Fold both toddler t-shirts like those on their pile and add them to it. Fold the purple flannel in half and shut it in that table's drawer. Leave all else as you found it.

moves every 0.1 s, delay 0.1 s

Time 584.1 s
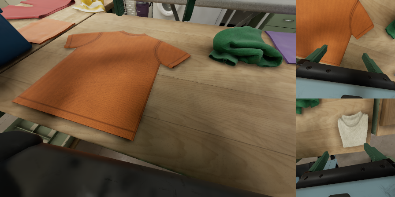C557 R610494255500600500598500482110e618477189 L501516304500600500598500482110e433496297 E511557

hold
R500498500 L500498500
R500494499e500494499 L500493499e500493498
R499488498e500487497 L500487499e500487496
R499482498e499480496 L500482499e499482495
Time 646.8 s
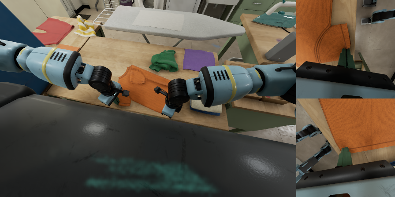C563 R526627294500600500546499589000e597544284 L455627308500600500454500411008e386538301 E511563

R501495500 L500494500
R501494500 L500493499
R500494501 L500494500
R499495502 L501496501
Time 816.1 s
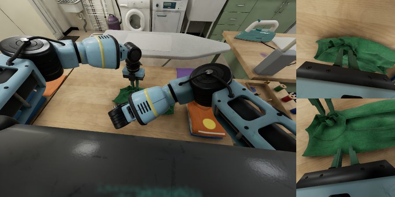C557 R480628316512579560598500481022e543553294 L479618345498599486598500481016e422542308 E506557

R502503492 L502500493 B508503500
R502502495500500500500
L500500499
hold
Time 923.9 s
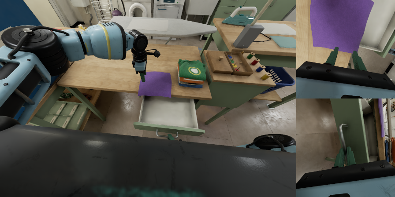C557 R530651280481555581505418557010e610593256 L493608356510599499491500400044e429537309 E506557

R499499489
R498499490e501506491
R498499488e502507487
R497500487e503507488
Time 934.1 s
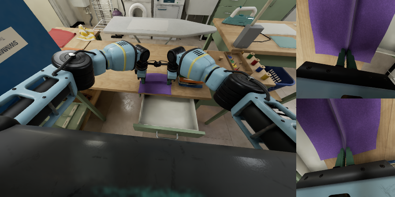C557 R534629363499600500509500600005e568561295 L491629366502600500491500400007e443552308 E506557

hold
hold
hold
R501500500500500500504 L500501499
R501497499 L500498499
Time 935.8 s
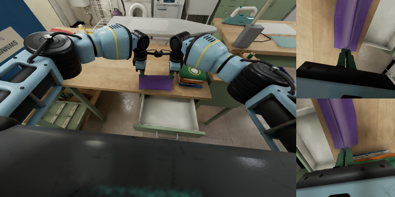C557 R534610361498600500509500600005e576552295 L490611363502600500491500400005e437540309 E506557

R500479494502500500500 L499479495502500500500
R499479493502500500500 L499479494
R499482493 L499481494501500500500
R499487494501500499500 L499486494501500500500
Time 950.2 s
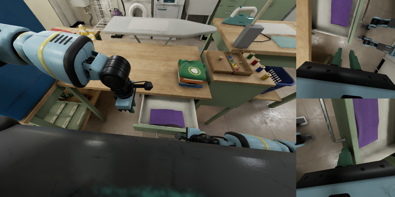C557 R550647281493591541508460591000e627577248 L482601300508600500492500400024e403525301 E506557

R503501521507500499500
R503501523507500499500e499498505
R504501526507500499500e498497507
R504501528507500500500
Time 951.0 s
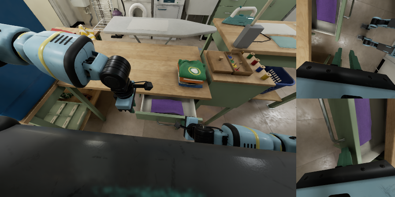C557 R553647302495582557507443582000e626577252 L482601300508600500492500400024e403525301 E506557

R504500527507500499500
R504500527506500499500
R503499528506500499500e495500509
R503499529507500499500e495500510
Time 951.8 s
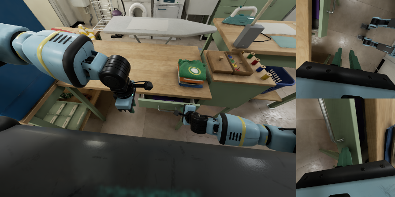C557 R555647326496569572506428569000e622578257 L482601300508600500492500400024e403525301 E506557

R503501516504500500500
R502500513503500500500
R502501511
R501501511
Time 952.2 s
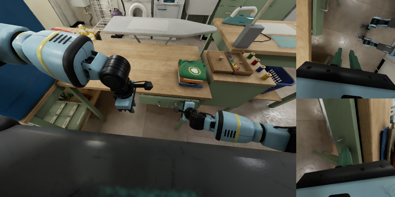C557 R556647333496564577505423564000e620579258 L482601300508600500492500400024e403525301 E506557

R501501510501500500500
R501501509502500500500
R501500508
R501500507
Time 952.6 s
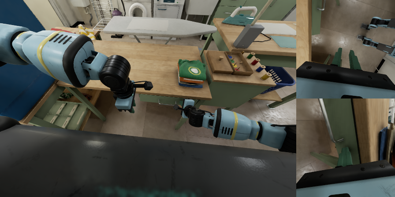C557 R557647338496562578505422562000e619580259 L482601300508600500492500400024e403525301 E506557

R500500505501500500500
R500500503
hold
hold
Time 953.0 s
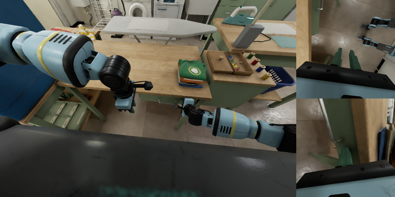C557 R557647340497561579505421561000e618580260 L482601300508600500492500400024e403525301 E506557

R500499502
R500499503e498497504
R500499504
R500499504
R500500504
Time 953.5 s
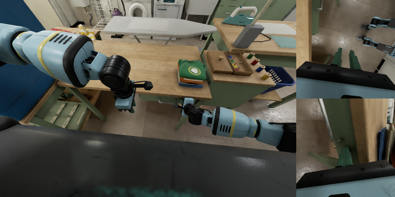C557 R557647341497561579505421561000e618579261 L482601300508600500492500400024e403525301 E506557

hold
R500500504
hold
hold
R500499499500500500540
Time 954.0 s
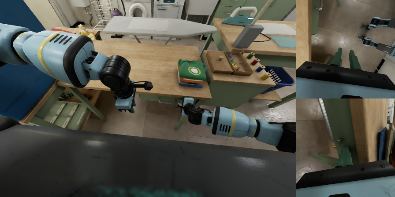C557 R557647341497562579505421562000e617579261 L482601300508600500492500400024e403525302 E506557

R499498493499500500540
R499496486497500500540
R499494482497500500535
R499494478497500500500
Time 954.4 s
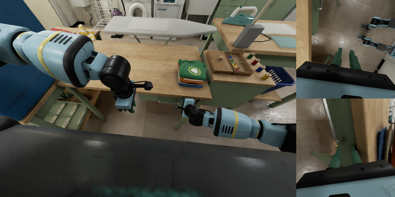C557 R557646337497564577506423564038e619579260 L482601300508600500492500400024e403525301 E506557

R498493477496500500500
R499491477492500501500
R498489476489500501500e509484500
R498484475487500501500e510481502
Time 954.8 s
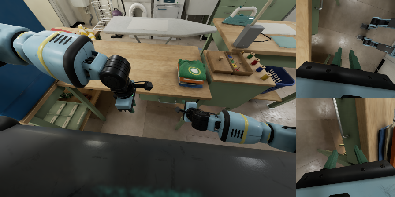C557 R556642327496570571506429570050e623576257 L482601300508600499492500400024e403525301 E506557

R497481474487500501500e509481501
R498478473487500501500
R498475474486500501500
R498476475486500501500
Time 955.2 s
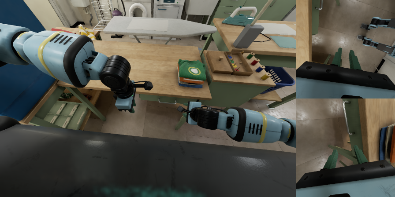C557 R555634315495582556507444582050e627568258 L482601300508600500492500400024e403525301 E506557

R498476477486500502500
R498476479486500502500
R497475480485500501500
R498473481485500501500
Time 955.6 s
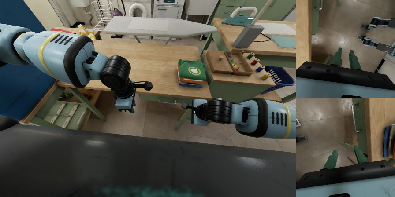C557 R554623305493592538508462592050e629561258 L482601300508600500492500400024e403525301 E506557

R498473482485500501500
R498477485486500501500
R498482489489500501500
R499489495493500501500
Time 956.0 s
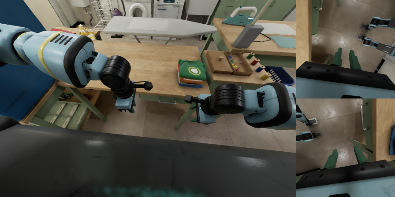C557 R554612298492598519508482598050e630554260 L482601300508600500492500400024e403525301 E506557

hold
hold
hold
E508496
E529483
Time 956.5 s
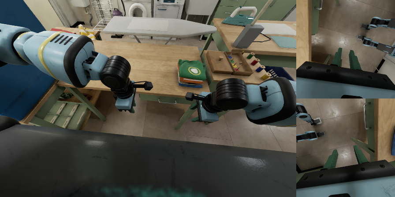C557 R554611297491599515508486599050e630553260 L482601300508600500492500400024e403525301 E506557

E560465
E594446
E621431
E637422
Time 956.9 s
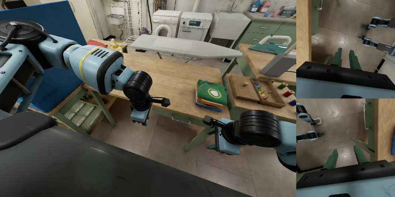C548 R570614278495599516535486593050e633556222 L501604300508600497465500406024e426529323 E521548

E640420
E629426
E606440
E572459
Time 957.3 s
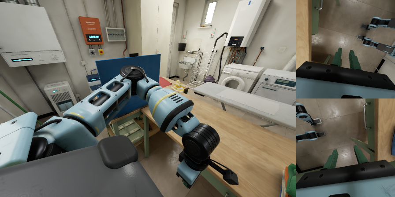C529 R585622227505599516581486558050e606564145 L541612283505600493419500442024e491536344 E555529

hold
hold
hold
hold
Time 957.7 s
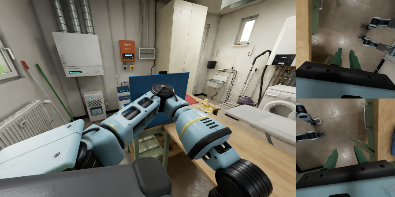C523 R584624211508599515590486542050e590566126 L551615274504600493409500458024e513539344 E566523

hold
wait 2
L498499510500496500536
L496498520499491500500
L494497529499488500500
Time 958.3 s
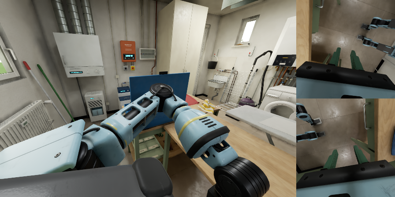C523 R584624211508599515590486541050e589567126 L550615276504600493410500456032e512539345 E566523

L493496534500486500500
L490495537501484500500e464499519
Re501497500 L487494540500483500500e460498518
L486493542500482500500e455499517
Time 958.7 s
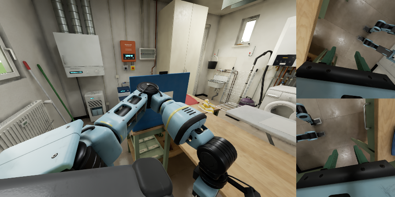C523 R584624211508599515590486541050e589566126 L546613292506600493423500436060e498539353 E566523

L485493543500482500500
L484493543500481501500
L483493541500481501500
L483492540501481500500
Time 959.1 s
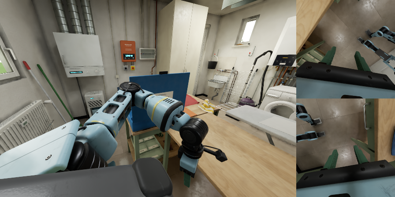C523 R584624211508599515590486541050e590566126 L540609311507600494444499417060e477541359 E566523

L483492540501482500500
L482492538500483499500
L480491535500484498500
L478490533500485497500
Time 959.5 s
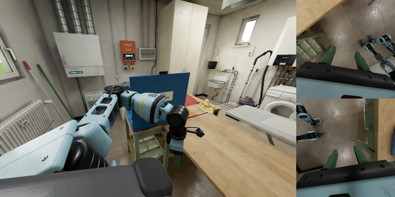C523 R584624211508599515590486541050e590566126 L532606327510599497469500405060e458545360 E566523

L476489532500486496500
L474488531500486496500
L472487529500485496500
L470486527500485496500
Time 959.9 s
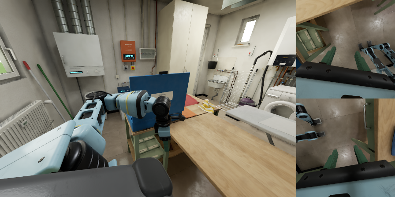C523 R584624211508599515590486541050e590566126 L521601341516599499490500400060e438551357 E566523

L467486526500485496500e461522481
L468486526500485496500e467524481
L470486525500485496500e471522481
L472485524501487495500e475519481
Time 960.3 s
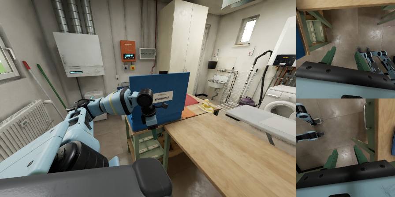C523 R584624210508599515590486541050e590566126 L507594352523597503513500401060e421560349 E566523

L472485521501489494500
L470484519502491491500e473517475
L468481517504494489500e469516470
L465481515505496488500e474521468
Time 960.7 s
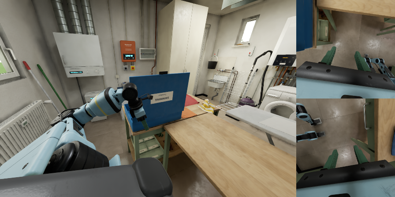C523 R584624211508599515590486541050e590566126 L494587362533594509528500404060e410569339 E566523

L464481514505496487500e475520465
L466480513505495487500e477513466
L467480512505495488500
L470479513505496488500
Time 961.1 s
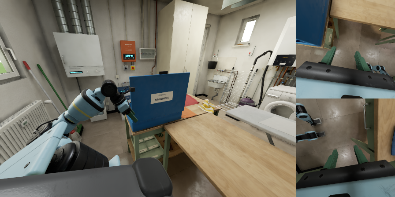C523 R584624211508599515590486541050e590565126 L479579367550585519535501406060e399576325 E566523

L473479514504496487500
R500500500 L477479517504496487500e499515488
L482479518505496487500e503514494
L487478519505498487500e505510500
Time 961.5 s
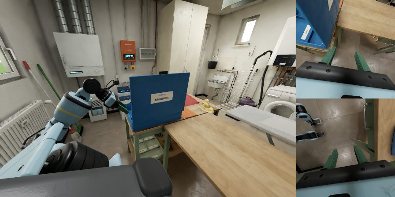C523 R584624211508599515590486541050e590566126 L467569374564572528540500408060e396583316 E566523

L489478520505499487500
L489476521506500487500e500500500
L489475522507500487500e499498500
L489475521507499486500
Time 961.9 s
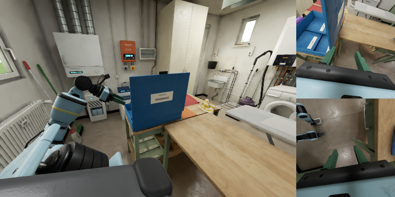C523 R584624211508599515590486541050e590566126 L462559383576556534541499409060e397585316 E566523

L490476520506499486500e502501503
L491477518506500487500e498495501
L491479515505500489500e501498503
L493482512505500490500e505502506
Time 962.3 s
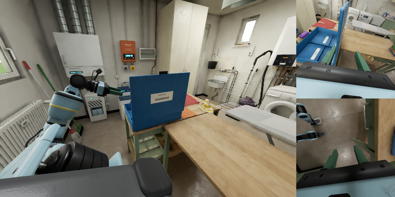C523 R584624211508599515590486541050e590566126 L458549391585536538541500409060e398584317 E566523

L496486510504500492500e502501503
L498493506502500495500e499499500
hold
hold
